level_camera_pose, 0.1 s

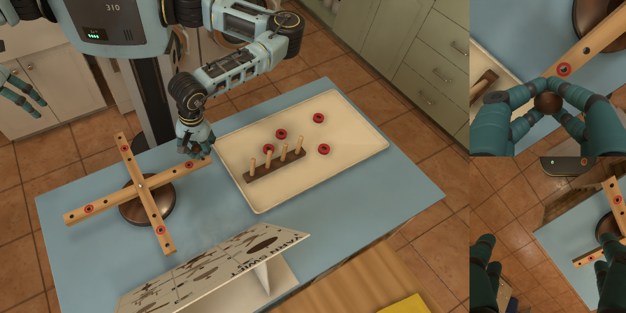R -527 582 526, 0 100 0, 100 0 -6, 112, tips 19 -66 131, 19 66 131, -19 66 131, -19 -66 131. L -98 733 506, 0 100 1, -97 0 25, 0, tips 20 5 129, 19 -7 130, -19 -10 130, -19 11 131. Base. Camera 1689, 0 83 55, 100 -1 0
R368646381500600500600500494112t500500500i500500500m500500500r500500500 L475683377500600501403500525000t500500500i500500500m500500500r500500500 B500500500

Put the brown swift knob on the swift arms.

L462683370500600500401500513000t499491496i500517491m500517492r500482491
